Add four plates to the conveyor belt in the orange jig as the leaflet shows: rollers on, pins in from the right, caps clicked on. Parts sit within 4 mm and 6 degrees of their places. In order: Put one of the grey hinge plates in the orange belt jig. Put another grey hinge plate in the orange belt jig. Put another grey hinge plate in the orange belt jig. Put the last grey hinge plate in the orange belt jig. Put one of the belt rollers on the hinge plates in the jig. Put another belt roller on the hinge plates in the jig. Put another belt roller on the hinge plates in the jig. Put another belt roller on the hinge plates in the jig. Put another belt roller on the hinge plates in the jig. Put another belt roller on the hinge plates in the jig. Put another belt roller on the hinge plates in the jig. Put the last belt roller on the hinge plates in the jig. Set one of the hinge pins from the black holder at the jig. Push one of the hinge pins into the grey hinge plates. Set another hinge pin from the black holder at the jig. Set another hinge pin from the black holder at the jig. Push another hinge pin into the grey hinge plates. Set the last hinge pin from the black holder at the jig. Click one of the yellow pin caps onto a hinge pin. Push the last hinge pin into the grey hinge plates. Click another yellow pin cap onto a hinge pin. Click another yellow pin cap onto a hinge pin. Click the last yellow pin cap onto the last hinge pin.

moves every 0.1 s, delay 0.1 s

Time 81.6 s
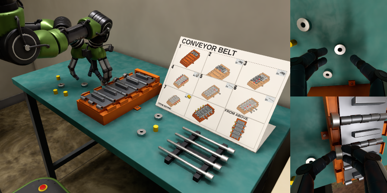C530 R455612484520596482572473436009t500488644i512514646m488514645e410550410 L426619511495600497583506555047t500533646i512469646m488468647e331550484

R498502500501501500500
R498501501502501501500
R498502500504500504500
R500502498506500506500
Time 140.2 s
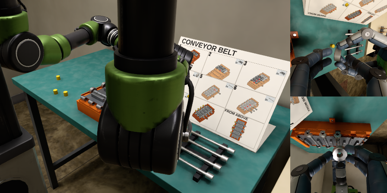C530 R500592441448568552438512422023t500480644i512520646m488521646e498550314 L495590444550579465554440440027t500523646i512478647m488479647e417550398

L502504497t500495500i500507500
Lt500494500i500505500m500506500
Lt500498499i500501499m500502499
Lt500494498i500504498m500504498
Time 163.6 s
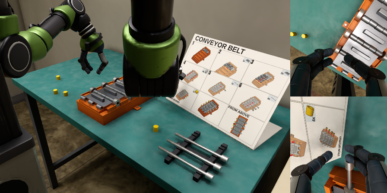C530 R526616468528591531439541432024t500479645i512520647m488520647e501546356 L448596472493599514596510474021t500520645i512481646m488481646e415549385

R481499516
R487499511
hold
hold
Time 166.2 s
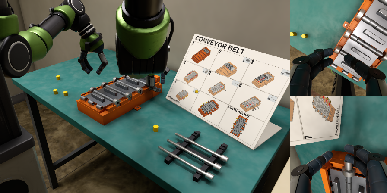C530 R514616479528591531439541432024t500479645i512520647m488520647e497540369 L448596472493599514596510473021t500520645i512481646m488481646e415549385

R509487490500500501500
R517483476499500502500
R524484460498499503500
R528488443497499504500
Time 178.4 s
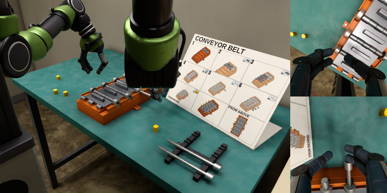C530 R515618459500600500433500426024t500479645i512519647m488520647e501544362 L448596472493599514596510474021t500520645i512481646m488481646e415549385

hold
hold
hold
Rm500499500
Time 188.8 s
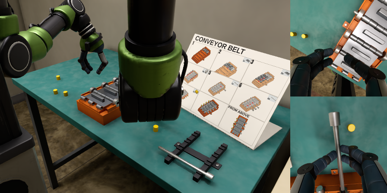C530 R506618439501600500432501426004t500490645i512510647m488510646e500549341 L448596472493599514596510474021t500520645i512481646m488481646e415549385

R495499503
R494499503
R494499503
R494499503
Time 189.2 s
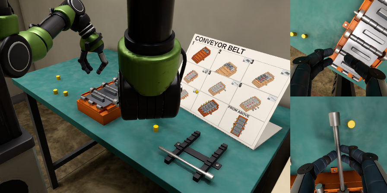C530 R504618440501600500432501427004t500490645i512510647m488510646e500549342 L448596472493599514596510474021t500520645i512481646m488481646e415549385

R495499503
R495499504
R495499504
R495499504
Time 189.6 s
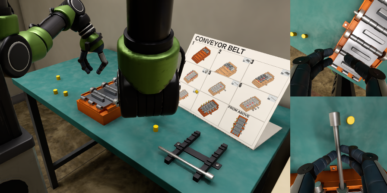C530 R502618442501600500432501427004t500489645i512510647m488510646e499549344 L448596472493599514596510474021t500520645i512481646m488481646e415549385

R495499503
hold
hold
hold
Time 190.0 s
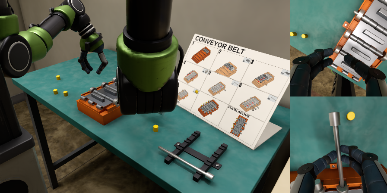C530 R501618443501600500432501427004t500489645i512510647m488510646e499549345 L448596472493599514596510474021t500520645i512481646m488481646e415549385

R500499499
hold
R499499500
R495499503
R490499507
R484498513
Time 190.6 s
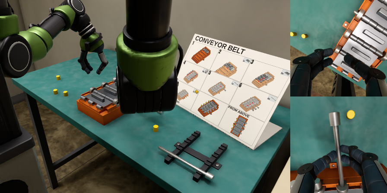C530 R500618444501600500432501426004t500489645i512510647m488510646e499549346 L448596472493599514596510474021t500520645i512481646m488481646e415549385

R480498517
R477498519
R477499519
R480500517
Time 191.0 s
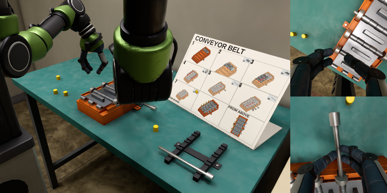C530 R494618450501600500432501426004t500489645i512510647m488510646e497547352 L448596472493599514596510474021t500520645i512481646m488481646e415549385

R484500513t500514493i500486493m500487494
Rt500505498i500495498m500495498
Rt500499500i500501500m500501500
Rt500498500i500502500m500502500
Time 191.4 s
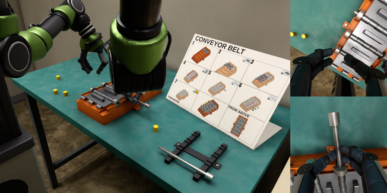C530 R489618454501600500432501427005t500488645i512511647m488511646e494545358 L448596472493599514596510473021t500520645i512481646m488481646e415549385

R501499498t500497500i500503500m500503500
R509499491t500496500i500504500m500504500
R518499483t500490500i500510500m500509500
R529499473t500492500
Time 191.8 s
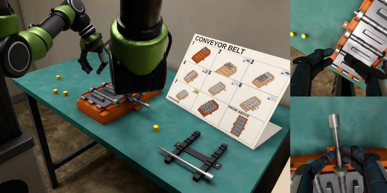C530 R490618453501600500432501426013t500484645i512514647m488514646e495545358 L448596472494599514596510473021t500520645i512481646m488481646e415549385

R537499466
R539499464
R536499466i500499500m500499500
R529499474t500504499i500495499m500496499
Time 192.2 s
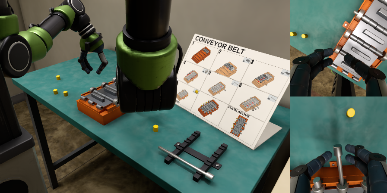C530 R501618443501600500432500427027t500478645i512522647m488521647e498548347 L448596472494599514596510473021t500520645i512481646m488481646e415549385

R521499483t500501500i500498500m500499500
R516498494500499500500t500505499i500495499m500496499
R513498503t500499501i500501500m500501500
R509498509t500499501
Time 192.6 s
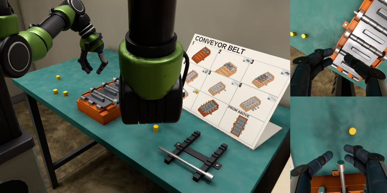C530 R508618438501600500433500426021t500480645i512518646m488518646e500550339 L448596472493599514596510474021t500520645i512481646m488481646e415549385

R503499511m500502501
R494499513
R486499515
R480499518
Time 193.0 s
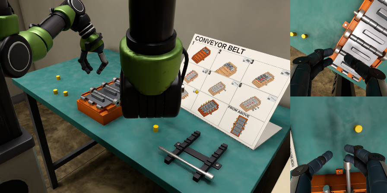C530 R509618442501600500433500426024t500479646i512520646m488520647e500549343 L448596472493599514596510473021t500520645i512481646m488481646e415549385

R478499520
R478500519
R481500516
R487500510
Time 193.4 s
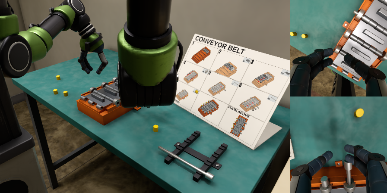C530 R502618449501600500433500426024t500479646i512520646m488520647e499548350 L448596472493599514596510474021t500520645i512481646m488481646e415549385

hold
Rm500499499
hold
hold
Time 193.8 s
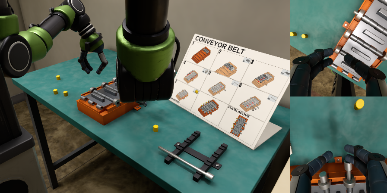C530 R500618451501600500433500426024t500479646i512520646m488520646e498547353 L448596472493599514596510473021t500520645i512481646m488481646e415549385

hold
R499499501
R497499502
R495498503m500500501
R494499503
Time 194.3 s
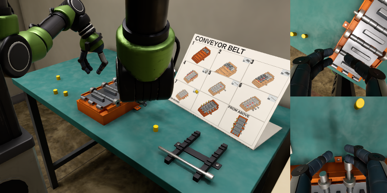C530 R500618451501600500433500426024t500479646i512520646m488520646e498547353 L448596472493599514596510474021t500520645i512481646m488481646e415549385

R494499503
R495500504
R495500504
R495500504m500501500
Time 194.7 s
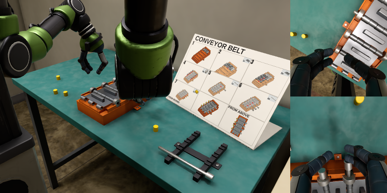C530 R498618452501600500433500426024t500479646i512520646m488520647e497546355 L448596472493599514596510474021t500520645i512481646m488481646e415549385

R494499504
R494499503
R494499503
R495500503
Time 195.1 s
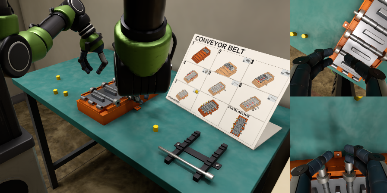C530 R496618454501600500433500426024t500479646i512520646m488520647e497546357 L448596472493599514596510474021t500520645i512481646m488481646e415549385

R495499504
R495499504
R495499503m500500499
hold
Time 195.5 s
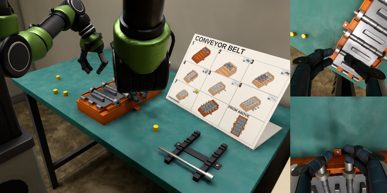C530 R494618456501600500433500426024t500479646i512520646m488520647e496545359 L448596472493599514596510474021t500520645i512481646m488481646e415549385

hold
hold
R503493496 L495501504502499501500
R508487491 L489503511504497502500t500501500i500499500
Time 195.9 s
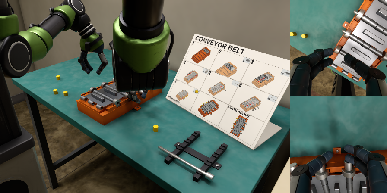C530 R494618456501600500433500426024t500479646i512520646m488520646e496545359 L448596472493599514596510474021t500520645i512481646m488481646e415549385

R516483478500500501500m500500501 L476507523508495504500
R523482465 L465510535512493506500m500499500
R529486447499499502500 L455513544516491508500
R533490434499499502500 L450514549518490509500t500501500
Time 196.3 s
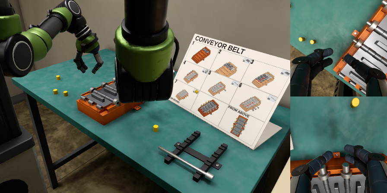C530 R499613449500600500433500426024t500479646i512520646m488520647e498547352 L440598481488597523597516480023t500520645i512480646m488481646e416549386

R534495426499499502500 L446515551519489510500
R534499423499499502500 L444516553519489510500i500499500m500499500
R534501423498500502500 L442516554519489510500
R535502424 L440516555520489510500t500501500
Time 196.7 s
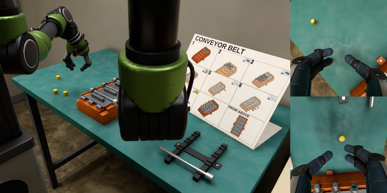C530 R510611426497600499434498425024t500479646i512520646m488520647e501550330 L423604498475589539596528497024t500521645i512480646m488480646e418550390

R535502424498500501500 L441516555520489510500
R535502424498500500500t500501500i500499500m500499500 L442516554520489511500i500499500m500499500
R533501425 L445515551519489510500
R531501428499501499500 L450514547519490510500t500501500
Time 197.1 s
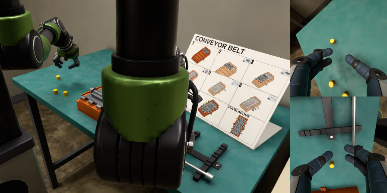C530 R521612401496600497434495425024t500479646i512520646m488520647e498548307 L404609517461575553592537515026t500522645i512479646m488479646e419550399

R526500439 L459512538517491509500
R520501452499502499500 L470511528515492508500
R513503468499501499500 L481511517511494506500
R508507481 L491512508
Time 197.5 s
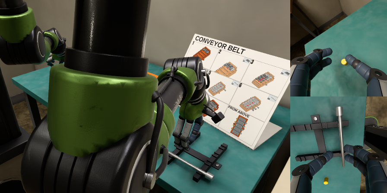C530 R530612382496600497433495426022t500480646i512519646m488519647e487543294 L391613529449561560586541531027t500523645i512479646m488479646e417550407

R504508491 L497511503
R502508496 L500509500
R500507498 L501506499501500500500
R500505499 L501505499
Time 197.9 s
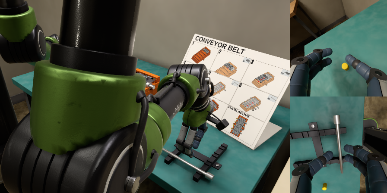C530 R531615379496600496433495426022t500480646i512519646m488519647e483542292 L389616531446557562584542535027t500523645i512479646m488479646e417550410

hold
hold
hold
hold
R500506498
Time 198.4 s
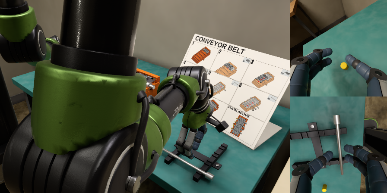C530 R531616379496600496433495426022t500480646i512519646m488519647e483542293 L389618531446557562584542535027t500523645i512479646m488479646e417550410

R499513497
R498521497
R497526497
R498524498
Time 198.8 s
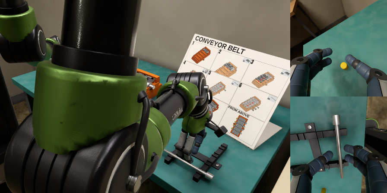C530 R531620379496600496433495426022t500480646i512519646m488519647e484542293 L389618531446557562584541535027t500523645i512479646m488479646e417550410

R499520499
R499514499
R499510499t500504500i500496500m500495500
R499506499t500505500m500494500
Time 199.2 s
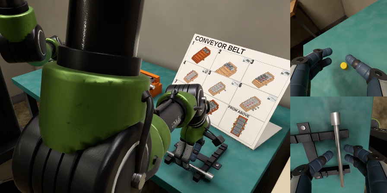C530 R530627379496600496433495426022t500480646i512519646m488519647e485543294 L389618531446557562584541535027t500523645i512479646m488479646e417550410

R500504499t500505500i500496500
Rt500505500i500495500m500494500
Rt500505500m500494500
Rt500505500i500495500m500494500
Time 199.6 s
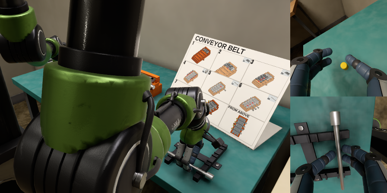C530 R530628378496600496433495426010t500486646i512514646m488513647e485543294 L389618531446557562584541535027t500523645i512479646m488479646e417550410

Rt500505500i500495500m500500499
Rt500502500i500499500m500497499
Rt500509495i500494497m500491496
Rt500517491i500488494m500484493
Rt500522488i500483492m500480491
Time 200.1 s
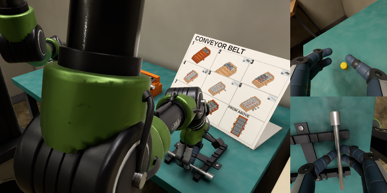C530 R530628378496600496433495426006t500489646i512512647m488511647e485543294 L389618531446557562584541535027t500523645i512479646m488479646e417550410

hold
R500498499t500520489 L500500499
R500491499 L500505499
R499482500 L501512499
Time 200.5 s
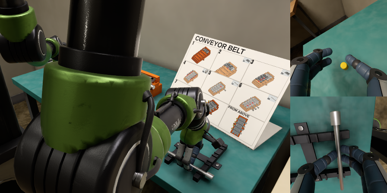C530 R530628378496600496433495426004t500490645i512511646m488511647e485543294 L389618531446557562584541535027t500523645i512479646m488479646e417550410

R494474508 L501519499
R487469519 L501523498
R476473537501499500500 L500522498
R465480553 L500518499
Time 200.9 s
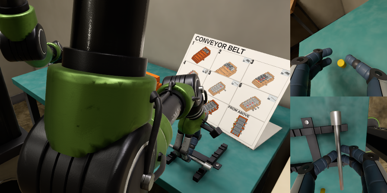C530 R528620382497600496433495426004t500490645i512511646m488511647e486543293 L390624531446557562584541535027t500523645i512479646m488479646e417550412

R457487564502499500500 L500513499
R452491569502500499500 L500509499t500497500i500504500m500504500
R450494567502500499500 Lt500489500i500510500m500511500
R451496563503500498500 L499503499t500497499i500502499m500502499
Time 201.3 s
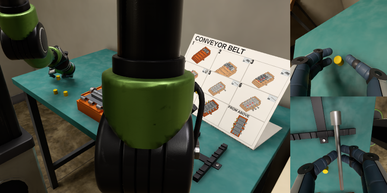C530 R515616403498600498433497426004t500490645i512511646m488511647e499547303 L390628530446557562584542535024t500522645i512480646m488480647e416549414

R457498552 Lt500499500i500502500m500502500
R465499540502501499500 Lt500500501i500501500m500501500
R475501528 Lt500493499i500505499m500506499
R483503519501500499500 Lt500488496i500509497m500510497
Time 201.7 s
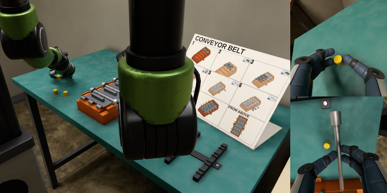C530 R501616420500600500433500426004t500490645i512511646m488511647e502550320 L390629531446557562584541535016t500518645i512484646m488484646e416549415

R489503512 Lt500487494i500510496m500511496
R493503507 Lm500511496
R496502504 Lt500491497i500505499m500513496
R497501502 Lm500514495
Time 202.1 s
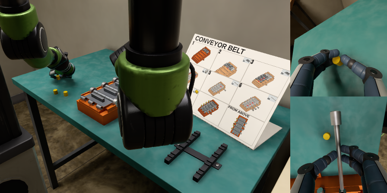C530 R498617424501600500433501426004t500490645i512511646m488511647e501550326 L390629530446557562584541535006t500512643i512494643m488484647e416549415

hold
Lt500491497i500502500m500515494
hold
hold
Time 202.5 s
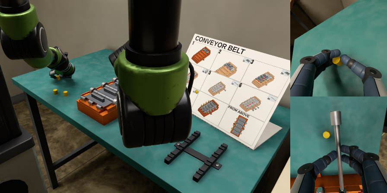C530 R497617425501600500433501426004t500490644i512511646m488511647e501550327 L390629530446557562584541535005t500512644i512495643m488484647e416549415

Li500502499m500516494
hold
L501498499
hold
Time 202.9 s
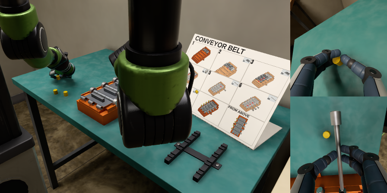C530 R497618425501600500433501426004t500490644i512511646m488511647e501550327 L390629530446557562584541535005t500512644i512496643m488485647e416549415

Rt500519490i500483492
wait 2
R500499500
R499501502
R499501504500499501500
